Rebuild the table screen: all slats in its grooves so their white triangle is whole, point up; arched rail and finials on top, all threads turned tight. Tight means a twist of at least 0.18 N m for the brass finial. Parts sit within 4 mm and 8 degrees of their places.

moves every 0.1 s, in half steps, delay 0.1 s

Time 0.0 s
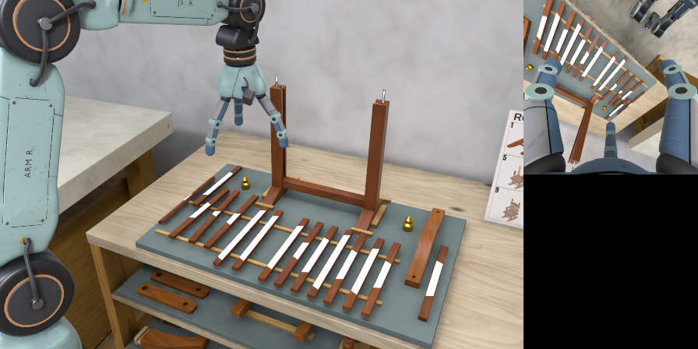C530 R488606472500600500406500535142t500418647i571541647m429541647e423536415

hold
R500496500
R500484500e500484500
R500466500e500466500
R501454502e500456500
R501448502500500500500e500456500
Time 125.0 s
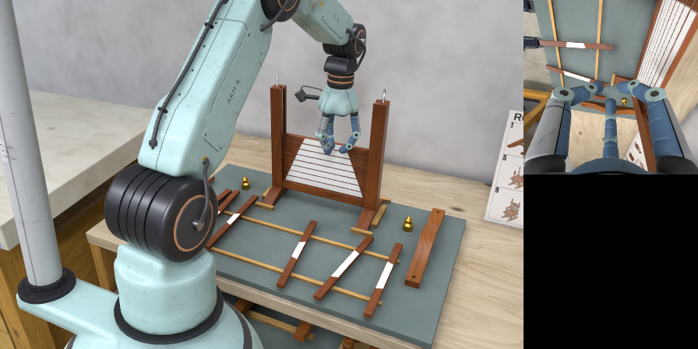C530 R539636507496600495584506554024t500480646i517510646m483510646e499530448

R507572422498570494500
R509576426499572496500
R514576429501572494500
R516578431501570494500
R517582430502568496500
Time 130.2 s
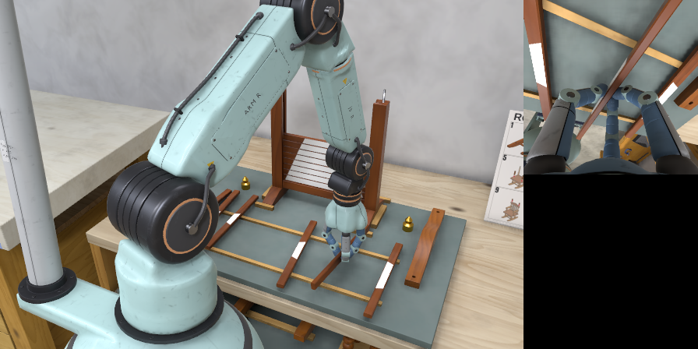C530 R541681472501600500581499441004t500487646i505507643m495507643e514541448

R491408552501462504500
R489412558502454506500
R490416560500448507500
R492420559500446507500
R492422556502444506500
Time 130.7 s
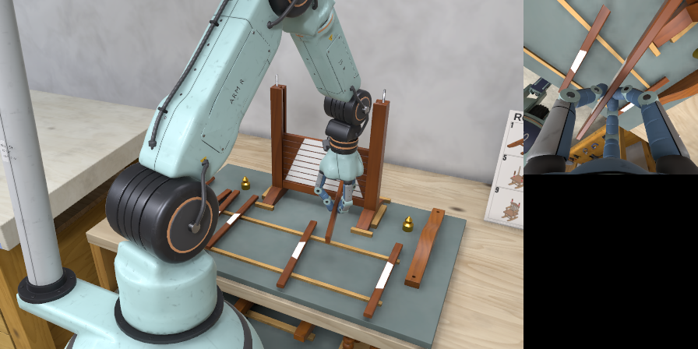C530 R538655489496600499599504484004t500487646i505507643m495507643e502529444

R491424554503444508500
R491426554503444508500
R492428553505444506500
R491426554505444506500
R490426553506446508500
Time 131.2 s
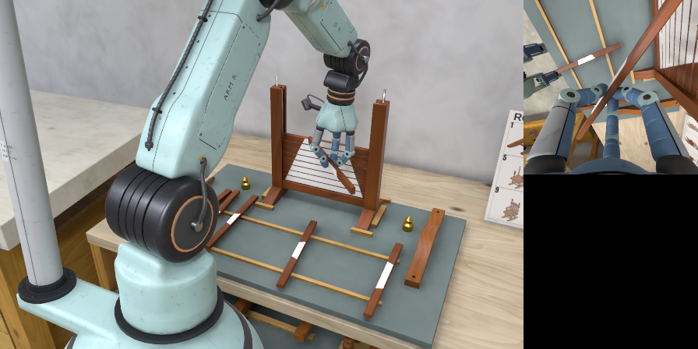C530 R536636502491600499594509532004t500487646i505507643m495507643e498527444

R491424554508446507500
R492422556508446507500
R490420557508448507500
R489420558508450507500
R492420559506454505500
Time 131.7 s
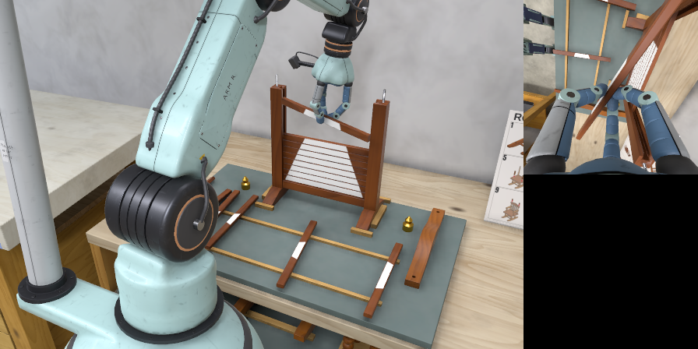C530 R533614517485599500566510575004t500487646i505507643m495507643e497528448

R494430555505462504500
R500454543504478502500
R506476531502490503500
R505490516
R502498506
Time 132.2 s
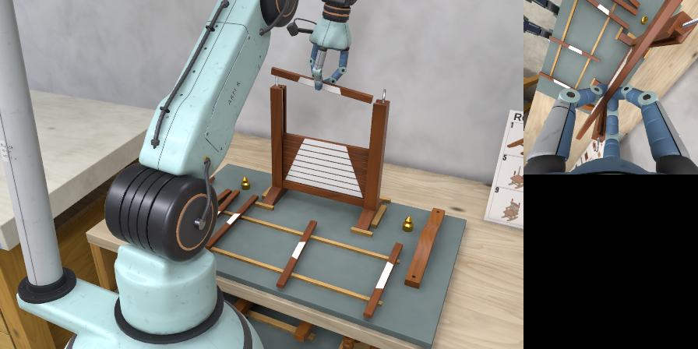C530 R532600529482598499545509589004t500487646i505507643m495507643e499537456

hold
hold
hold
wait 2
R516506531499500498500
R529512556
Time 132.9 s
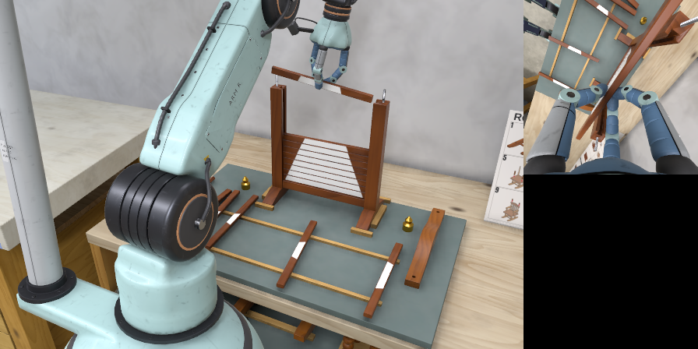C530 R534600532483599499545509589004t500487646i505507643m495507643e500541458

R528520554500500497500
R518516534503500498500
R506512515
R502514503500500500500
R501516502
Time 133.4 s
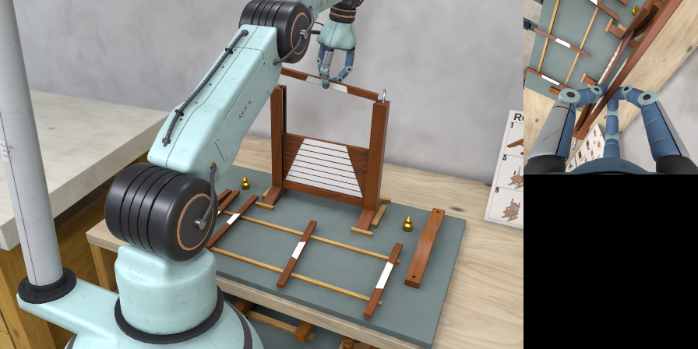C530 R538604540484599500545508589004t500487646i505507643m495507643e505555466

R503518500497500500500
R504518499496500495500
R503516498496500491500
R502516499494500489500
R500518500494500489500
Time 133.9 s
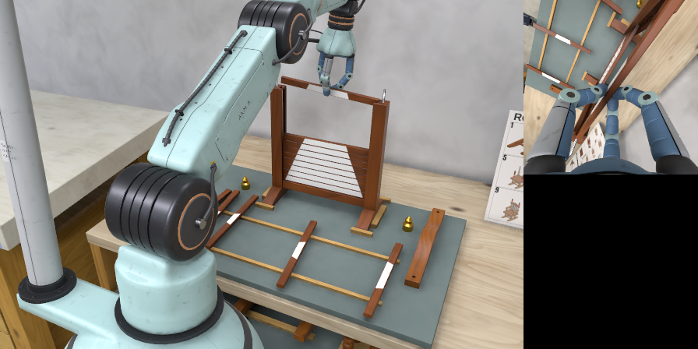C530 R539609540489599496546509589003t500487646i505507643m495507643e503555467

R500524500496500491500
R498526501497500492500
R500518500496500495500
R500506500
hold
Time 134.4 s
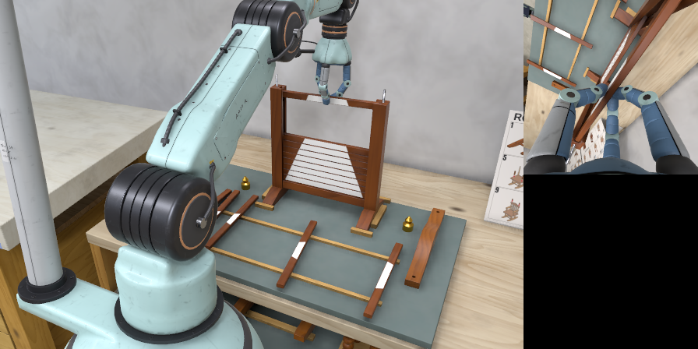C530 R539614540495600492546509588003t500487646i505507643m495507643e502554468

hold
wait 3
R500516500
R500534500
R500560500
R500580500
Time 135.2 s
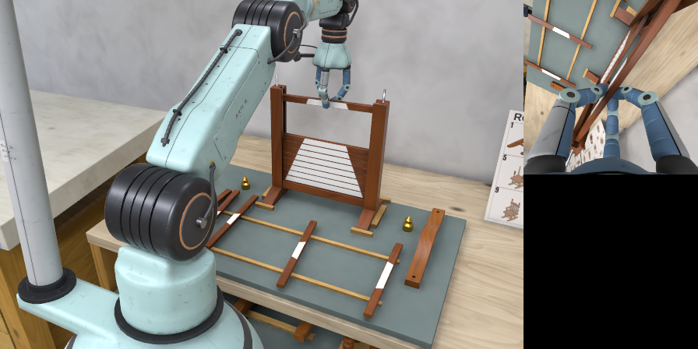C530 R538617540495600492546509588003t500487646i505507643m495507643e502554468

R498586501
R498580501
R500558500
R500536500i472480472m528480473
R499516498t500522486i480484482m520485482
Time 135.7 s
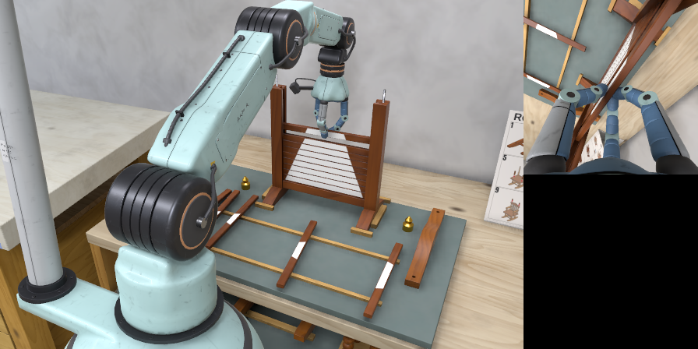C530 R538639540495600492546509588003t500487646i505507643m495507643e502559470

Rt500506496i497495497m503495497
R500500500t500494501i511503503m489503503
Rt500493501i513504503m488504503
Rt500493501i512503503m489503503
Rt500496501m493502502
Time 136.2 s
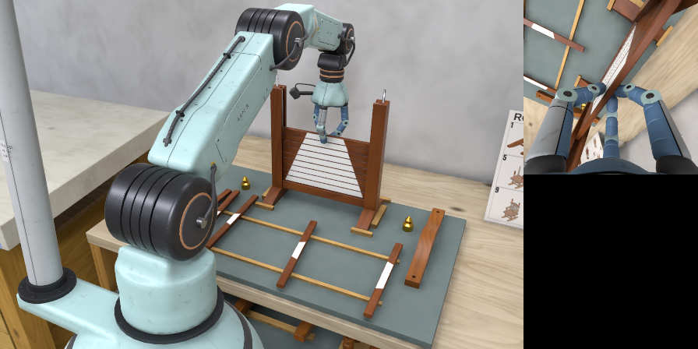C530 R538640540495600493546509588016t500482646i512509645m488509645e502559470

Rt500499500m498501501
Ri501500500
Rt500501499i499500500
Ri499500500
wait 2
R500484500
R502470499
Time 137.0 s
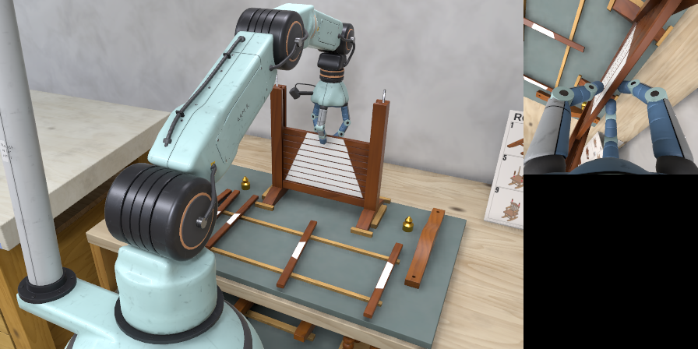C530 R538640540495600492546509588025t500479646i518510647m482511647e502559470

R502460499
R500456500
R499462498
R497476492
R498492477500502500500
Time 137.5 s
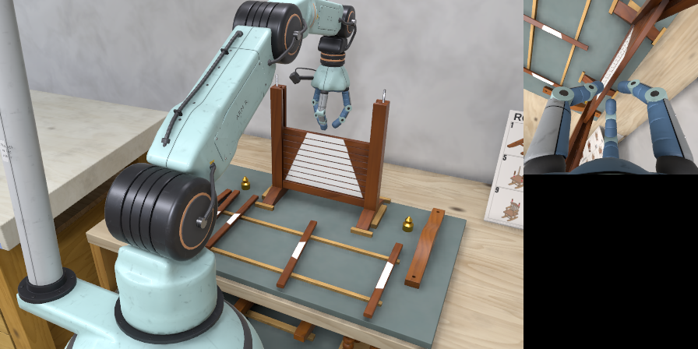C530 R538629539495600493546509588025t500479646i518510647m482511647e502554468

R500506457500508500500
R513530430499522498500
R528552411499538496500
R535562401501550494500
R537562400501558494500
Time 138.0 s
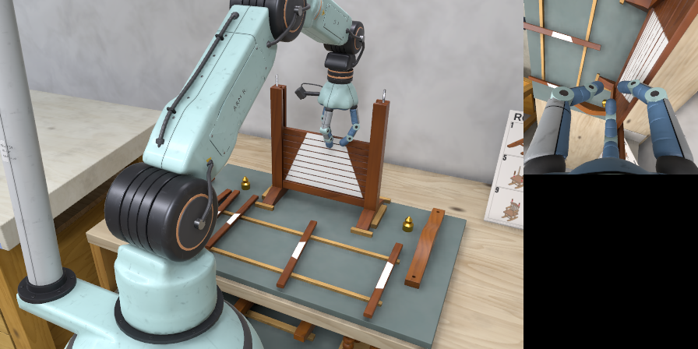C530 R542637522496600494565508576025t500479646i518510647m482511647e502543460

R537560402499562496500
R535560404499564496500
R537562402501566494500
R537562402501566494500
R535560404501566494500
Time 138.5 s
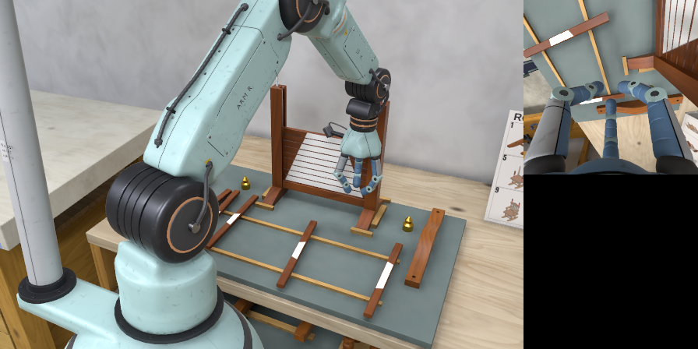C530 R552655495497600497597503525025t500479646i518510647m482511647e508537449

R535560401501564494500
R537560402500560497500
R537562402500558497500
R535564406500550497500
R530560417500540497500
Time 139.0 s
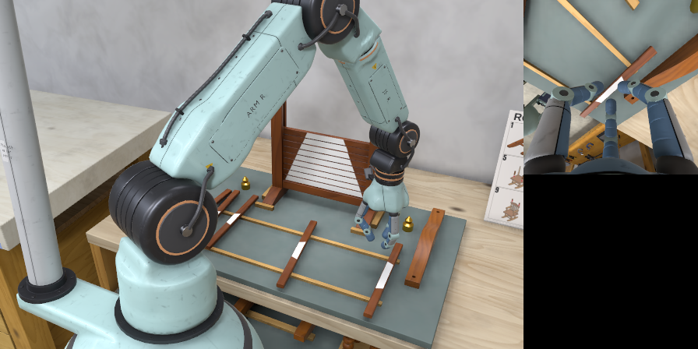C530 R564674466499600500593501463025t500479646i517510647m482511647e521541439

R519548446500524497500
R510536473500510497500
R504520492
hold
hold
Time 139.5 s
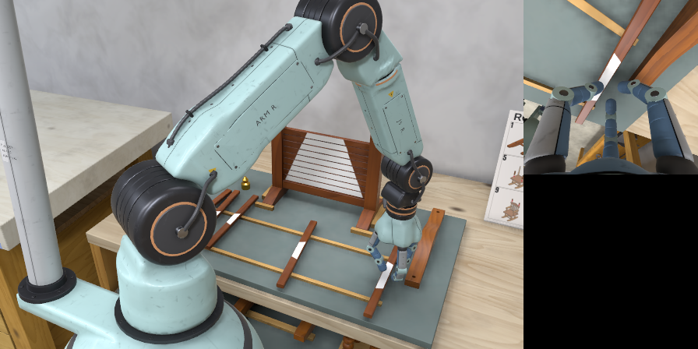C530 R566682458500600500588500453025t500479646i517510647m482511647e527545437

hold
R498500501
hold
R500500500
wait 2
R498510501
R498518501
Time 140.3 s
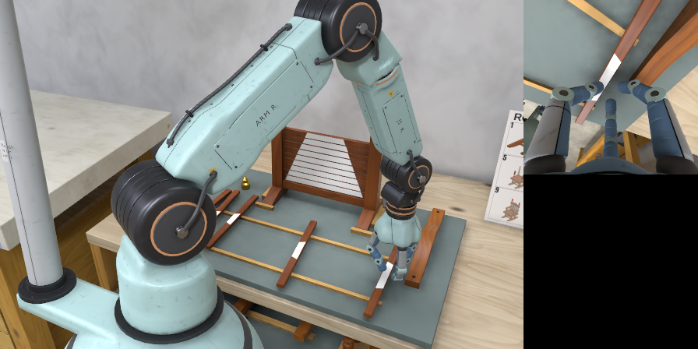C530 R566682458501600500588499453025t500479646i517510647m482511647e527545438

R500518500
R500514500
R498508501
R498504501t500500501
R494504502
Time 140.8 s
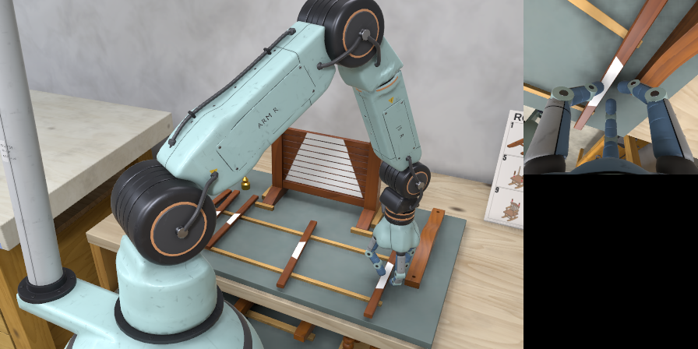C530 R566685458501600500588500453024t500480646i517510647m482511647e528548439

R491504504498500501500
R489508506t500498502
R488508507500500500500t500497501
R488508507
R489508506
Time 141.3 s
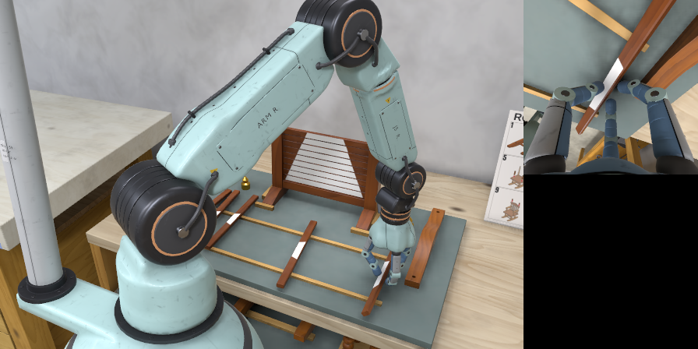C530 R563687460500600500588500453025t500479647i517510647m482511647e527548440

R492504503t500501500
R494500502
hold
R498500501
Rt500506500i496497500m505497500
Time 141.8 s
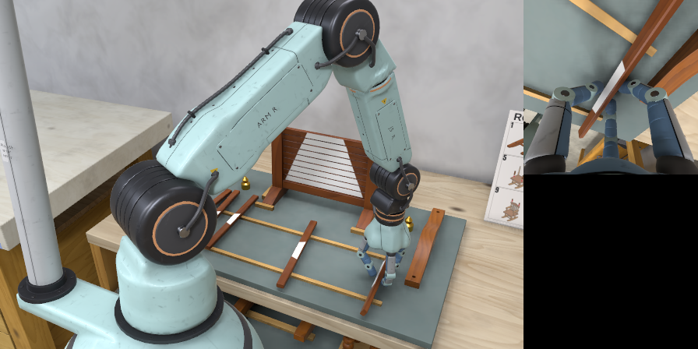C530 R562687460500600500588500453025t500480647i517510647m482511647e527548441

hold
Rt500506500i495497500m505497500
Rt500502499i495497499m505497499
Ri500500499m505496499
Rt500514493i486491491m514491491
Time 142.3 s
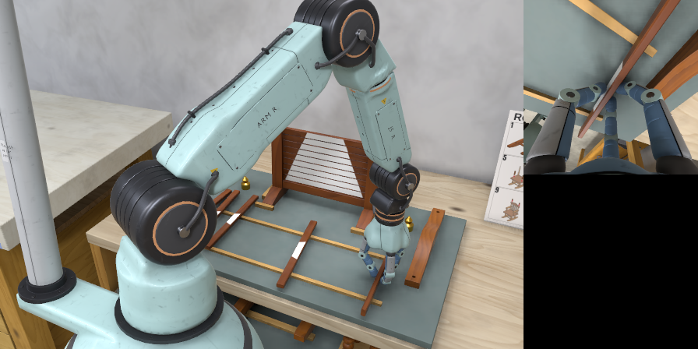C530 R562687460500600500588500453014t500484648i513508647m488508647e527548441

Rt500526485i474484480m525484480
Rt500534477i467479469m531480469
Ri473480475m526480474
Ri475480476
Rt500532477m525479475
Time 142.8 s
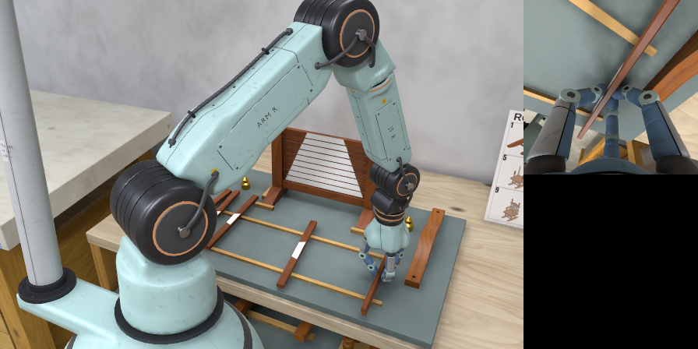C530 R562687460500600500588500453003t500487646i505506643m495506643e527548441

Ri475479476
hold
R500496500
R500480503t500531478i476478476m524478476
R497460510500498500500
R488434527501488502500
R478416547500478503500
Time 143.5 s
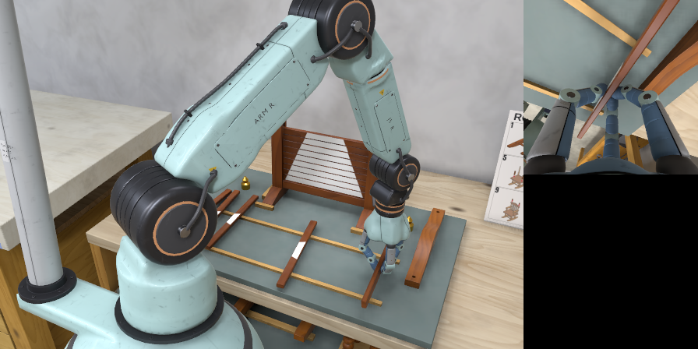C530 R560679463500600500590500456003t500487646i505506643m495506643e522542440

R473410560498468504500t500532477i477478477m523478476
R470414567499458506500
R470418570502454506500
R470418570502452506500t500532476i478478477m522478477
R470420567500450507500
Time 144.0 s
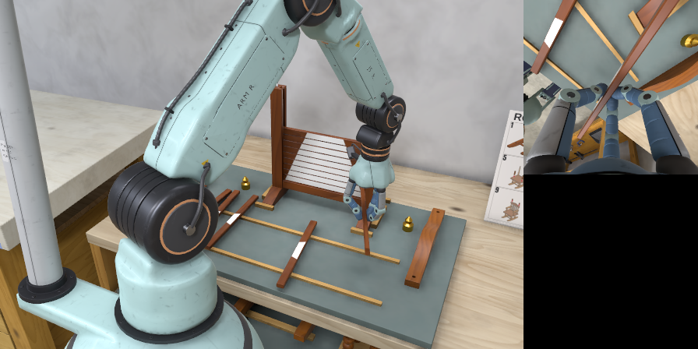C530 R553657479497600500599503489003t500487646i505506643m495506643e511533441

R472424566503448508500
R474424565503448508500t500533476i479477478m521477478
R472424563503448508500
R471424564505448506500
R472424566505450506500
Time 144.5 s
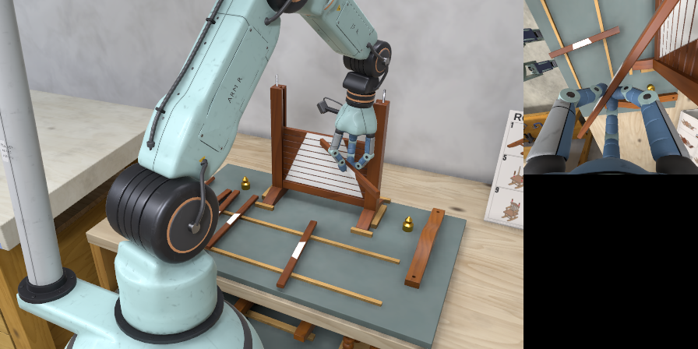C530 R545635497491600499592509538003t500487646i506506643m495506643e502528443

R472422566506450508500i480477479m520477479
R472422566506450508500
R472420569505454506500
R472420569505456506500
R472422569505460506500t500533475i481477480m519477480
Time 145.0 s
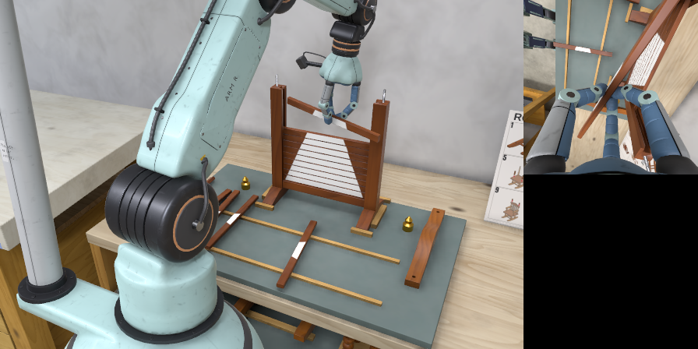C530 R536611518486599498560511579003t500487646i506505643m495506643e498530449

R476434561505470506500
R486456548505482504500
R498476534503490500500t500534474i482476480m518476480
R503490518
hold
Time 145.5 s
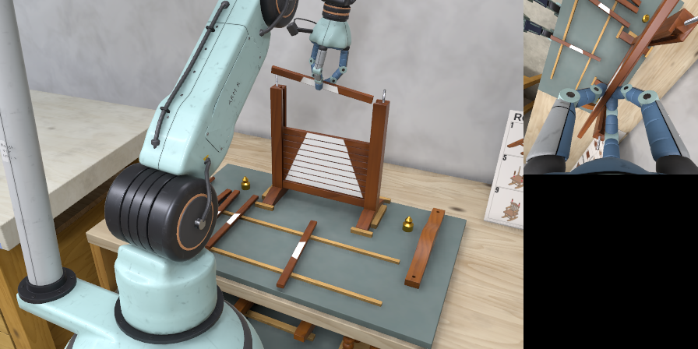C530 R533600529484599498546510588003t500487646i506505643m495505643e499536456

Ri483476481m517476481
hold
hold
Ri484476482m516476482
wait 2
R516506531498500501500
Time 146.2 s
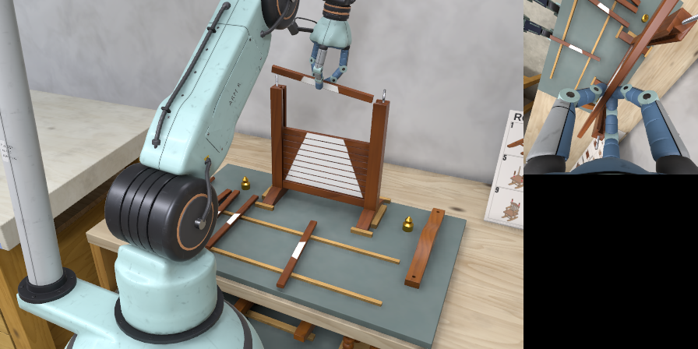C530 R533600529484599498546510588003t500486646i506505643m495505643e499537456

R530512557497500500500t500535473i485475482m515476482
R528520554500500497500
R518516537505502496500
R506512515i486476483m514475483
R502514503500500500500
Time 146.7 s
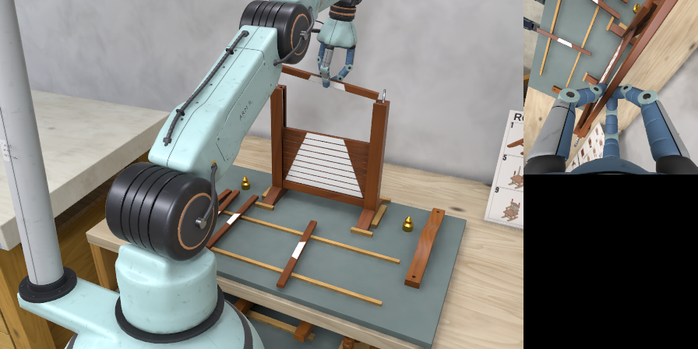C530 R538603540485599499547508588003t500486646i506505643m495505643e505556467

R503518500
R504520502498500501500
R503516500495500496500
R503514498494500492500
R502516499493500490500
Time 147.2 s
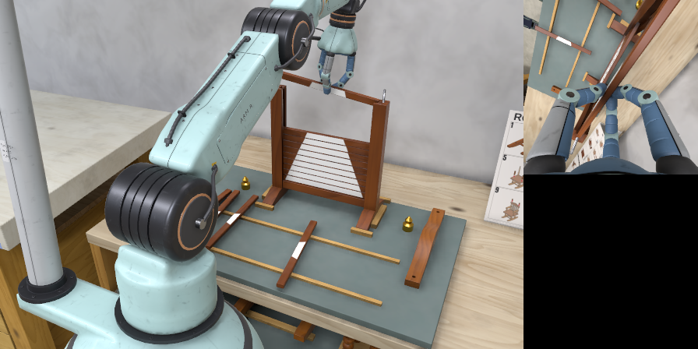C530 R539608540487599495547510588003t500486646i506505643m495505644e505558468

R502518499493500490500t500532478i471482472m528482471
R502524499494500492500
R500526500496500491500
R500520500
Rm527481472
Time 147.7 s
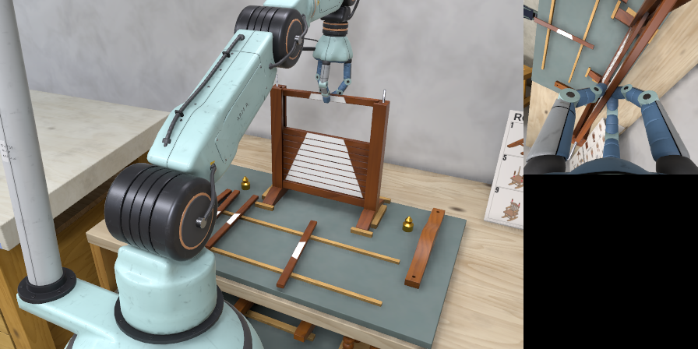C530 R539613540495599491548511587003t500486646i506506643m496506643e502557469

hold
hold
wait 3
R503504500499500506500
R502508499499500508500
R502514499498498507500
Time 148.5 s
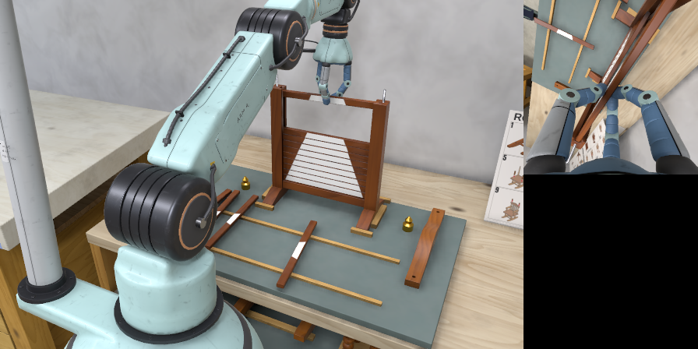C530 R539614540493599490548512587003t500486646i506506643m496506643e503558470

R500510500
hold
R500502500
hold
hold
hold
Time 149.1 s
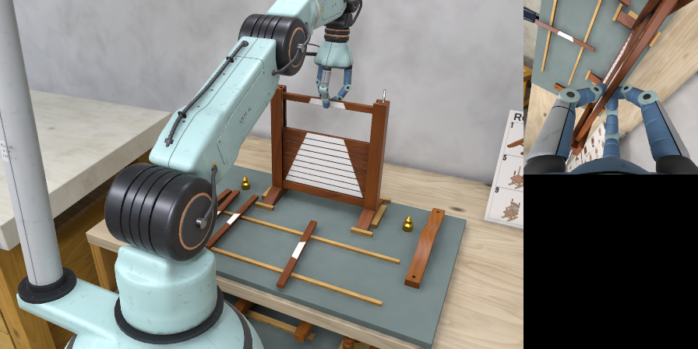C530 R539616540491599489547514587003t500486646i505506643m496506643e504561471

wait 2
R500518500498500501500
R501542502497500502500
R501568502497500502500
R500582500497500502500
R500568500
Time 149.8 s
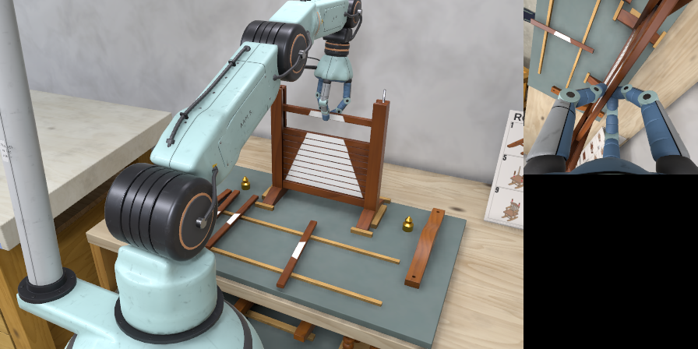C530 R539630540489599487547517587003t500486646i505506643m496506643e505566472

R501544502t500525485i478485481m522485481
R500522500t500509496i492494495m508494495
Rt500499500i501500500m499500500
Rt500497500i503501500m498501500
Rt500496499i504502500m496502500
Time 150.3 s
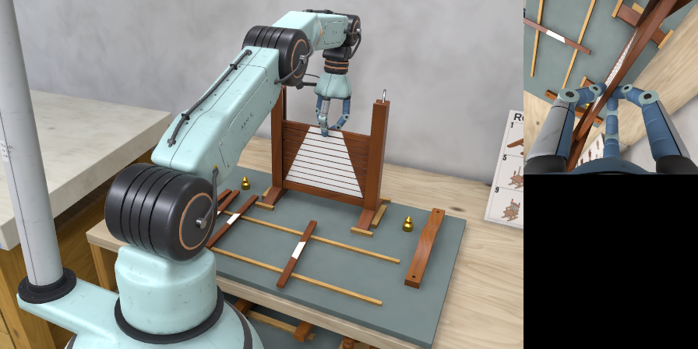C530 R539636540489598487547517587007t500484647i507506644m494507644e505567473

Rt500496499i507503501m493503501
Rt500496499i508503502m491503502
Rt500499500i506502502
Ri504501502m495501502
hold
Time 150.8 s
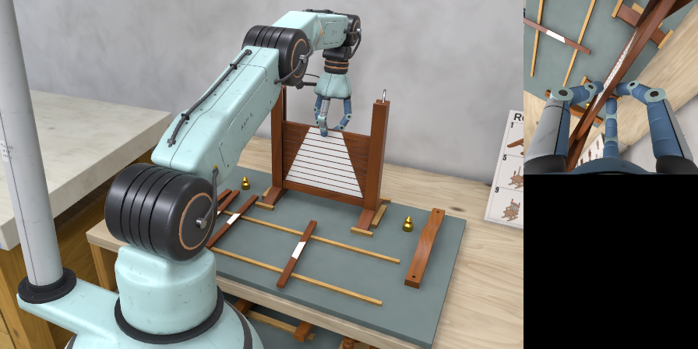C530 R539636540489599487547517587023t500480646i516510646m484510646e505567472

Ri502500501
Rm499500500
hold
R500498500
R500486500
R500472500
R500460500
R500458500
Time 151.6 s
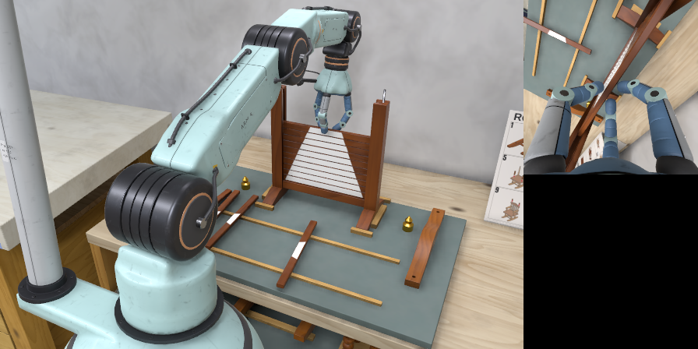C530 R539632540489599487547517587024t500480646i517510647m483510646e505566472

R499466496
R497474492
R489482478500504500500
R478488461499508498500
R466490438499516496500
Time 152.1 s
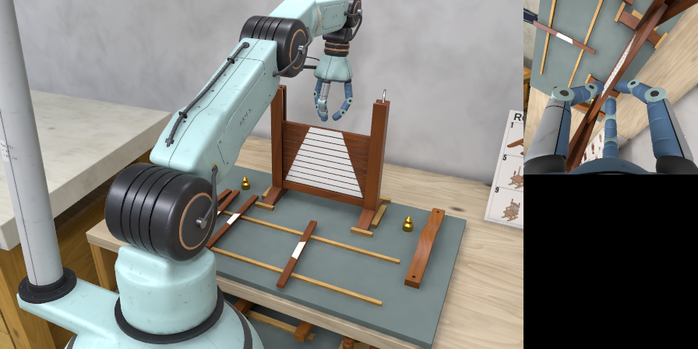C530 R537624537489599487548517586024t500480646i517510647m483510646e502554468

R453492420499526496500
R433506420500538493500
R415532437498546491500
R400552457498552491500
R399564479498556491500
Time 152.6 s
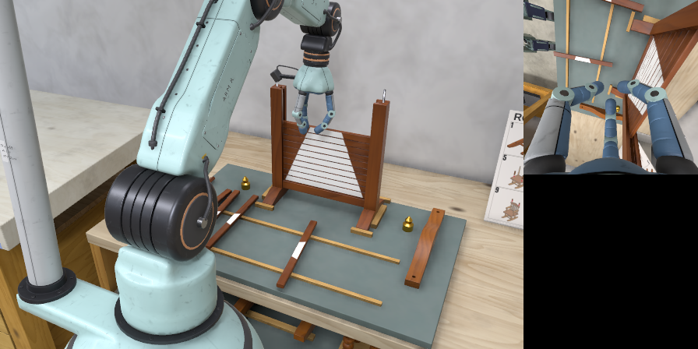C530 R520627519492599490575512565024t500480646i518510647m483510646e489530453

R400572493500560493500
R403574501500560493500
R404576505501560492500
R404576509502562493500
R404576509504562495500
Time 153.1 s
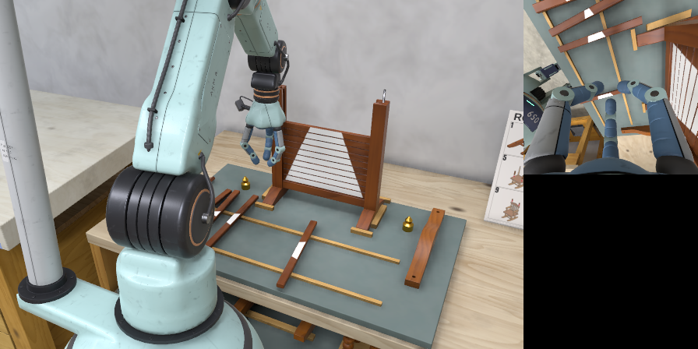C530 R495645518496600494598506521024t500480646i518510647m483510646e481529456

R402576509504560495500
R402576509504556495500
R404576509504554495500
R409576509505548496500
R413574508503540498500
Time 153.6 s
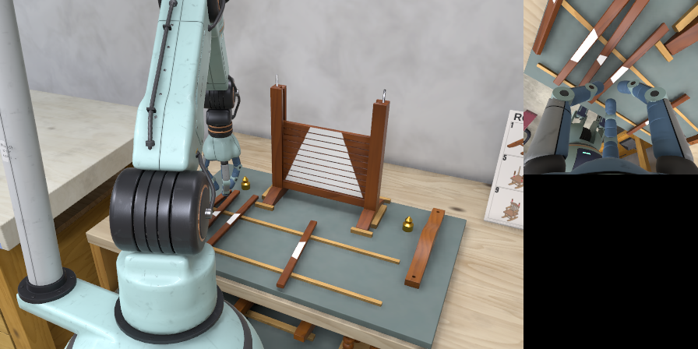C530 R468667520499600498594500466024t500480646i518510647m483510646e469538467

R438562507502528499500
R466546505503514500500
R487528500503506500500
R496510498
hold
